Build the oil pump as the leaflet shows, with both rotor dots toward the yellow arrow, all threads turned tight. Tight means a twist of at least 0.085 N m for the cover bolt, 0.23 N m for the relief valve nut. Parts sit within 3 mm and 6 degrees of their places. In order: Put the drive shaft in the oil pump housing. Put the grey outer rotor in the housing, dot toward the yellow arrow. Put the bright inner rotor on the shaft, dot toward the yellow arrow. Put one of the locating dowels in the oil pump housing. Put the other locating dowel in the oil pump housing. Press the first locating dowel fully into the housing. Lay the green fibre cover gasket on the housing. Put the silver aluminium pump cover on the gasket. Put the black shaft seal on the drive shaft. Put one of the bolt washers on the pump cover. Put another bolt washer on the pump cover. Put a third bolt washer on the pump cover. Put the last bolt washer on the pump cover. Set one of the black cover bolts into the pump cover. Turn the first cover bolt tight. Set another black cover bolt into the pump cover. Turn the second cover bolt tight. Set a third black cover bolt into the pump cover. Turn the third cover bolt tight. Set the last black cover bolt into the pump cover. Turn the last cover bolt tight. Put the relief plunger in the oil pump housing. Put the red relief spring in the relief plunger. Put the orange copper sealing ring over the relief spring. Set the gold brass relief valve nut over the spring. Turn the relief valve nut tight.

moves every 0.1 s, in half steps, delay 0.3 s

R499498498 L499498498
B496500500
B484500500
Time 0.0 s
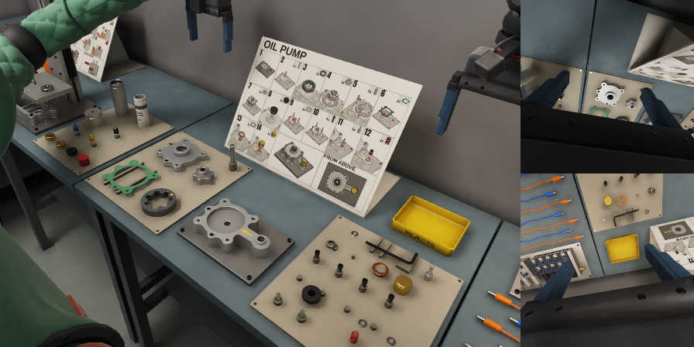C538 R582581376499600500423500563110e606580264 L470593505500600499576500435110e357590486

B469500500
B457500500
R492490491 B447500500
B441500499
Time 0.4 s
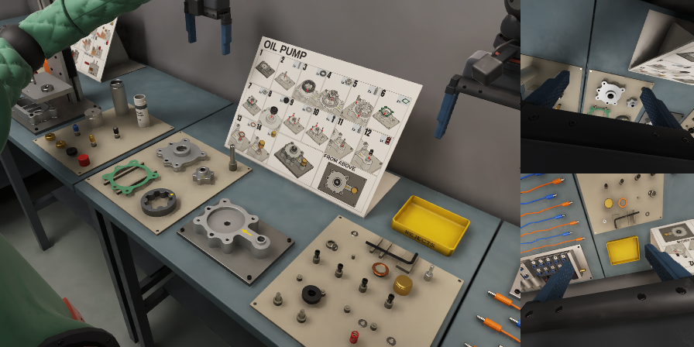C538 R578582371499600499423500563110e602580259 L466595500499600499576500435110e352590481

B440500499
B444500500
B452500500
L501500502 B464500500
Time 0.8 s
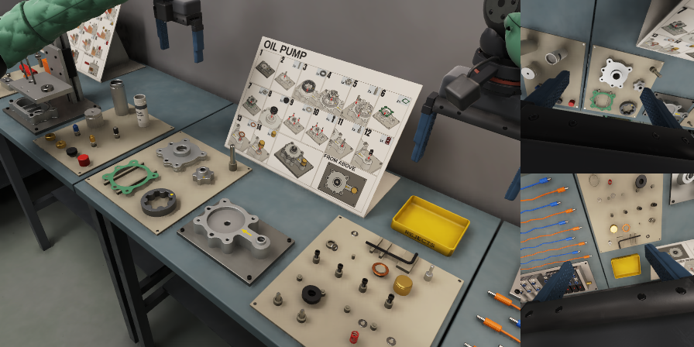C538 R562580352500600500423500564110e587580241 L451593481500600499576500435110e338590463

B481500500
hold
hold
hold
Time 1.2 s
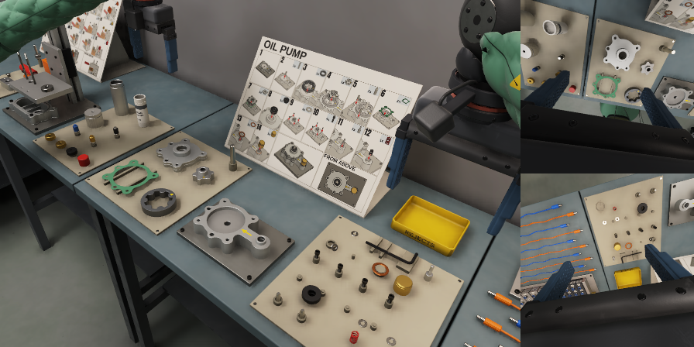C538 R553580341500600500423500563110e577580230 L441593470500600499576500435110e329590452

hold
hold
hold
hold
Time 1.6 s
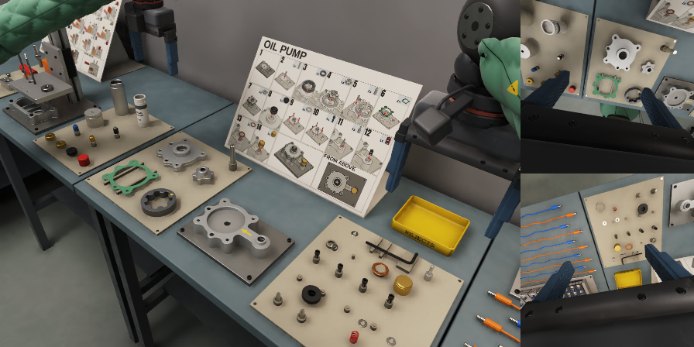C538 R553581341499600500423500564110e577580230 L442594471500600499576500435110e328590452

R500498500
L507498496e514496502
L516500488e518486501
Re502504509 L535502481e527470501
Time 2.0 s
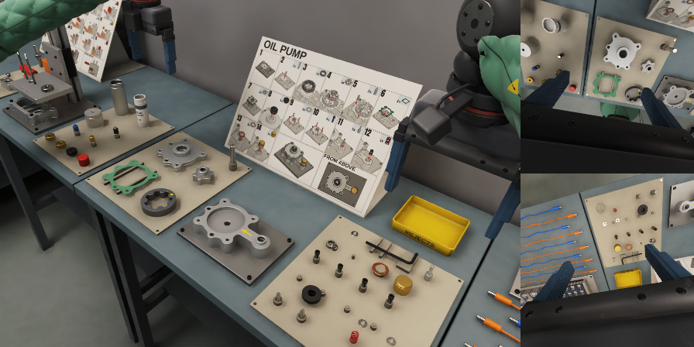C538 R553581341499600500423500563110e577580230 L441594471500600499576500435110e328590452

R499498498 L551506475e537456502
L569508470e546436501
L577516466e555436497
L583514466e571456500
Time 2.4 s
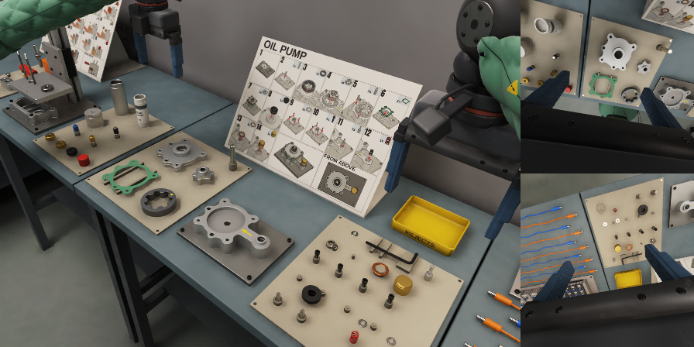C538 R553580341499600500423500564110e577580230 L449594468499600499576500435110e332583452

L582512468e580484503
L582512468e584498504
L581514465
L572510469
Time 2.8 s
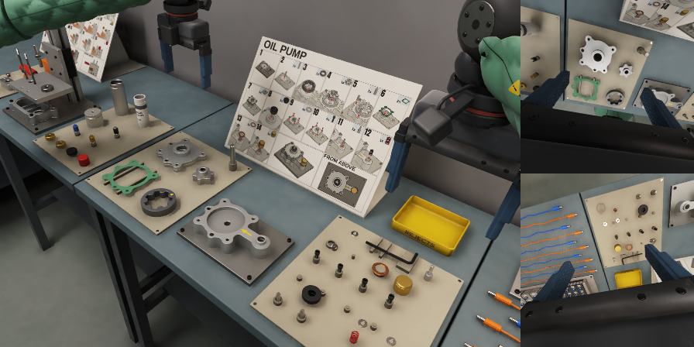C538 R553581341499600500423500564110e577580230 L465598461499600499576500435110e343574451

L562510472
L543506481
L524502488
L510498495
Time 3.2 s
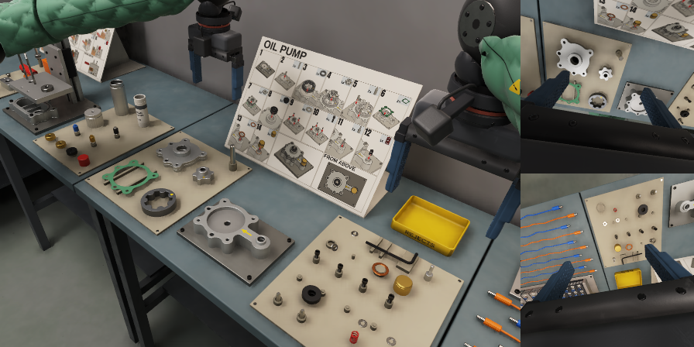C538 R553581341499600500423500563110e577580230 L481601455499600499576500435110e358574451

L501498498
hold
hold
hold
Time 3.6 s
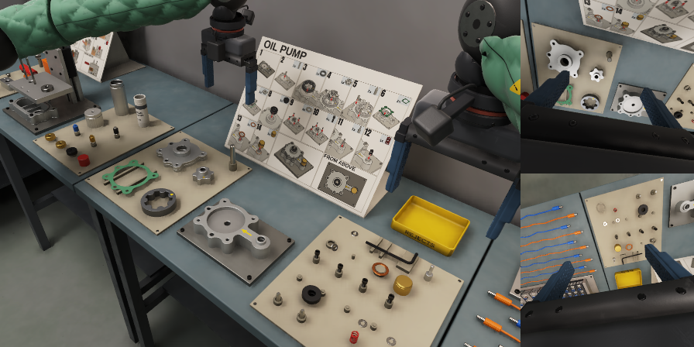C538 R553581341499600500423500563110e577580230 L484602453500600499576500435110e361574451

hold
L496496499
L494494498
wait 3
L496506499500500500496
L496516499500500500483
